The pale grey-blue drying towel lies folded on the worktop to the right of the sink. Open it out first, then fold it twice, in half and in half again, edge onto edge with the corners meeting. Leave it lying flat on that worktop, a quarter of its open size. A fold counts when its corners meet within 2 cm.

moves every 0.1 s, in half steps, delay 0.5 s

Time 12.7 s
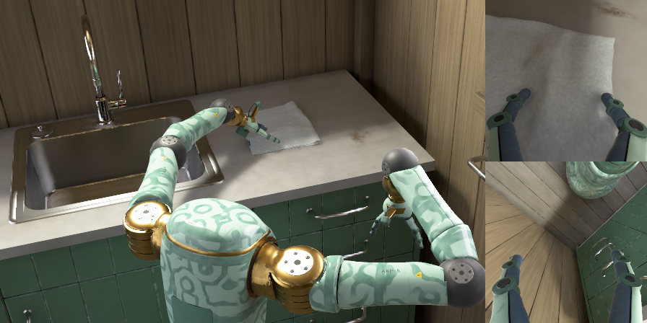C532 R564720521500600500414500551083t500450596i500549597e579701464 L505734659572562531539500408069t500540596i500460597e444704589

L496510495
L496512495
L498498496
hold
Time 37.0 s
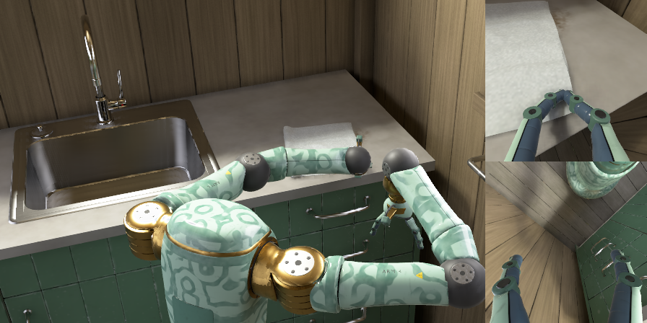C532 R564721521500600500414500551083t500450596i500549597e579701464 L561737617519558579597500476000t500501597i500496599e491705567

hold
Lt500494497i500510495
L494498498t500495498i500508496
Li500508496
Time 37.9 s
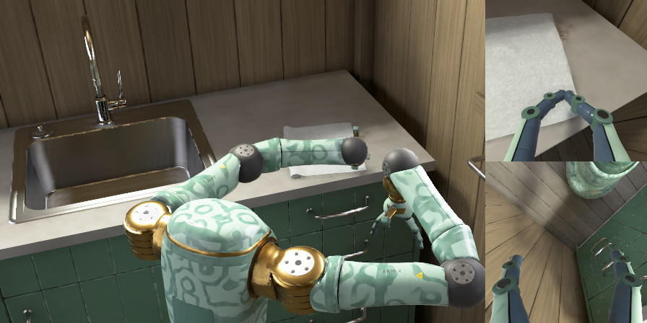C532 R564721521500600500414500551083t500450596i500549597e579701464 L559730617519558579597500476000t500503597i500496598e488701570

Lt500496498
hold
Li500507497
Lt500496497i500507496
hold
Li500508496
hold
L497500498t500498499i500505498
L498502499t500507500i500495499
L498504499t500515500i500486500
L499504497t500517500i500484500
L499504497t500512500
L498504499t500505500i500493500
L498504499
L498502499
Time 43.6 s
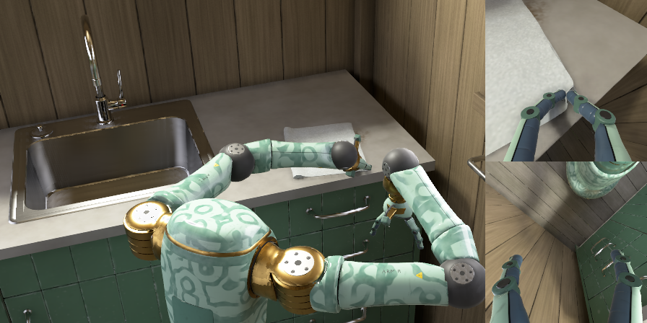C532 R564721521500600500414500551083t500450596i500549597e579701464 L561737615536564568588500453000t500505598i500495599e483703575

L496492499
L491480499
L487470498
L487468498
L488474499i500523486
L494486498
hold
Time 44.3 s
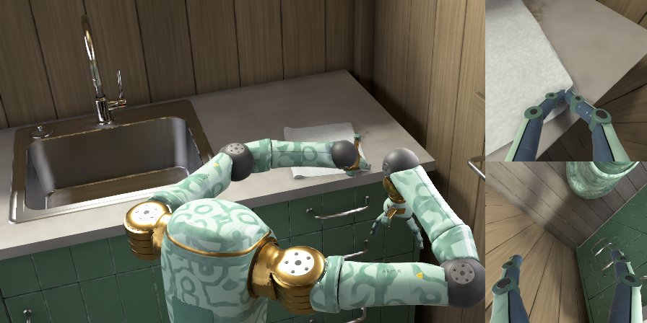C532 R564721521500600500414500551083t500450596i500549597e579701464 L561735615536564568588500453000t500502597i500497599e482702575

L497498498
hold
hold
hold
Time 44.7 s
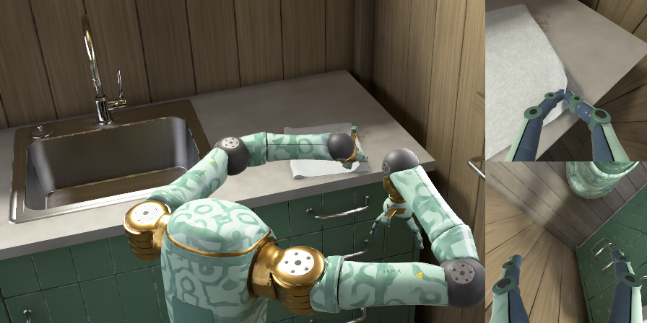C532 R564720521500600500414500551083t500450596i500549597e579701464 L559731615536564568588500453000t500501597i500496599e481699576

hold
hold
hold
hold
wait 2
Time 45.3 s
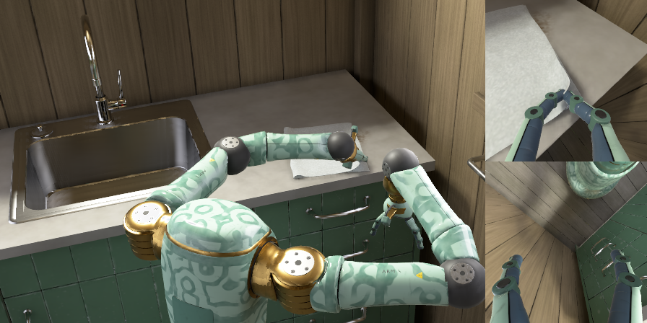C532 R564721521500600500414500551083t500450596i500549597e579701464 L559731615536564568588500453000t500502597i500496599e481699576

hold
hold
hold
hold
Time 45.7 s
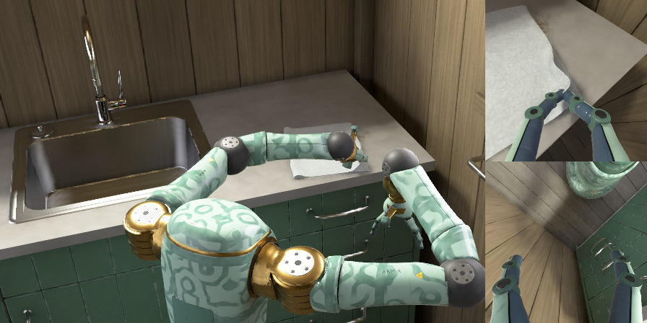C532 R564721521500600500414500551083t500450596i500549597e579701464 L559731615536564568588500453000t500502597i500496599e480699576

hold
hold
hold
hold
Lt500488493
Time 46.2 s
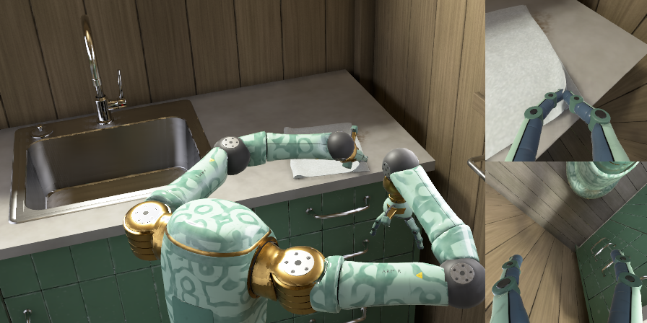C532 R564721521500600500414500551083t500450596i500549597e579701464 L559731615536564568588500453000t500501597i500495599e481699576

hold
hold
hold
hold
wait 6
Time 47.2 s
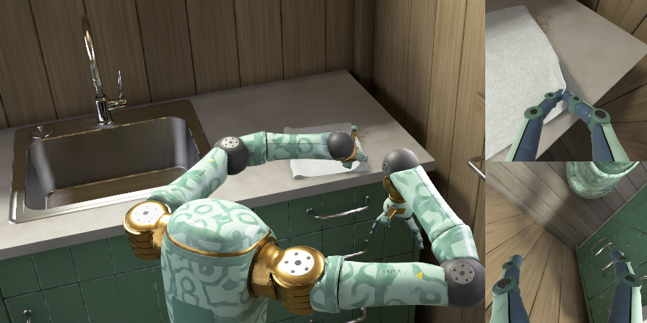C532 R564721521500600500414500551083t500450596i500549597e579701464 L559731615536564568588500453000t500501597i500495600e481699576

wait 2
L473476496496490492500
L452456496491482484500
L442448497489480481500
L440450496487480479500
L440452496489478478500
L438456495489476478500
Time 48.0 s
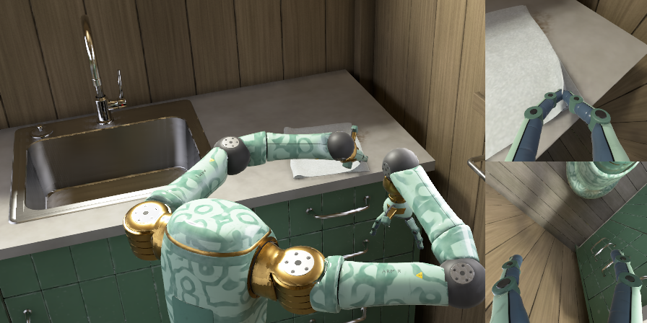C532 R564721521500600500414500551083t500450596i500549597e579701464 L559730615536564568589499454000t500501597i500495599e481699576

L436460495489476478500
L434464494487476477500
L434468494487476477500
L433472496486476478500
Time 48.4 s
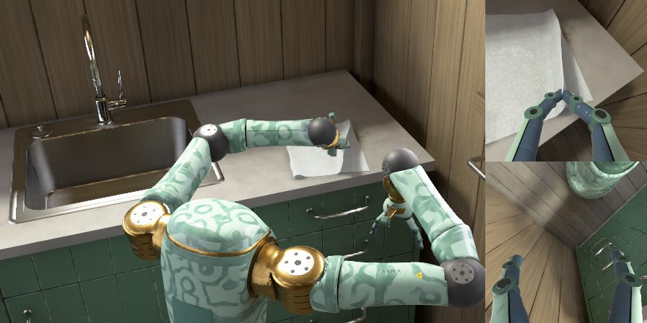C532 R564720521500600500414500551083t500450596i500549597e579701464 L547720614535564568593482469000t500501597i500495599e470694581

L435478497486476478500
L435486497487474477500
L433490496487474477500
L434494494487476477500
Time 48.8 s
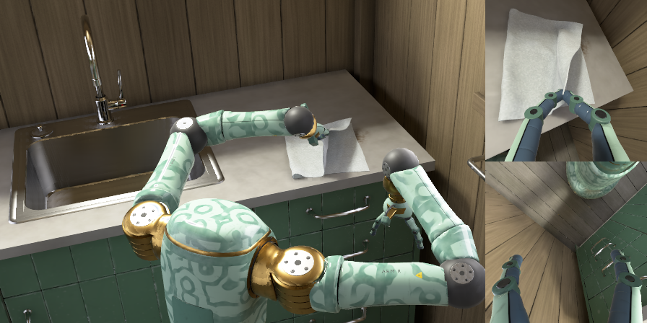C532 R564720521500600500414500551083t500450596i500549597e579701464 L532711613534565568592462490000t500501597i500496599e454690586

L436500495487476477500
L436508495487476477500
L434514494487476477500
L434514494487476477500
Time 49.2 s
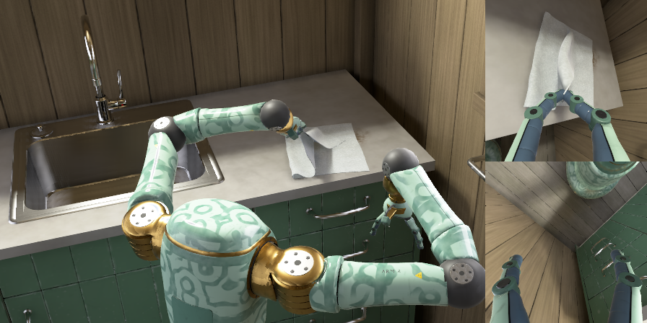C532 R564721521500600500414500551083t500450596i500549597e579701464 L520708612532566568585449509000t500502597i500496599e445690587

L435522497486476478500
L436528495487476479500e440518486
L437534493489476478500
L438536495487476477500
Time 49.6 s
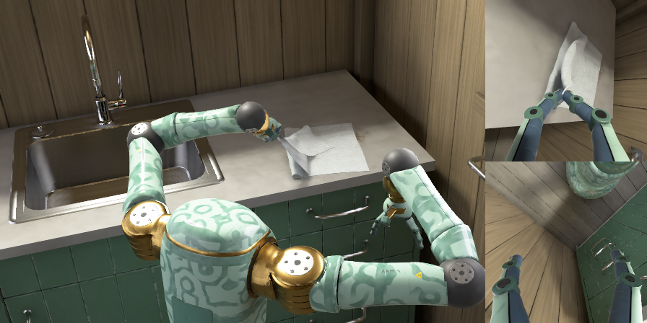C532 R564721521500600500414500551083t500450596i500549597e579701464 L506709612532567567572437529000t500501597i500496599e432693587

L443542495487478479500
L449544497490482483500
L457548495492486487500
L465548495493488488500
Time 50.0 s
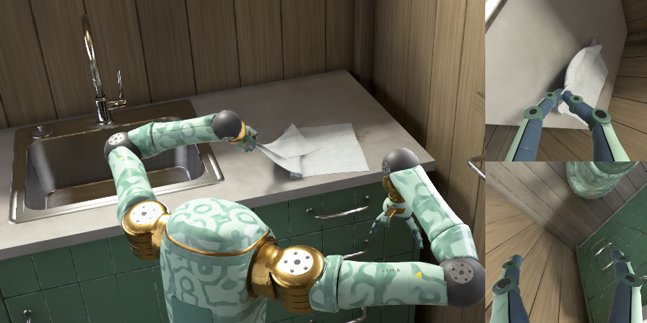C532 R564720521500600500414500551083t500450596i500549597e579701464 L491715611531568566551429549000t500501597i500495600e415699584

L478530497497492493500
hold
hold
hold
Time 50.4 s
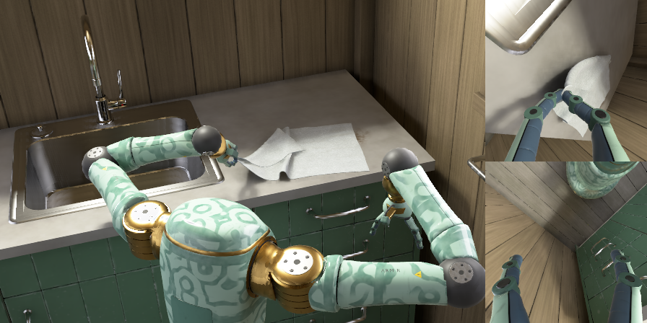C532 R564720521500600500414500551083t500450596i500549597e579701464 L481723610531569565535428560000t500501596i500495600e406703580

hold
hold
L501498498
hold
hold
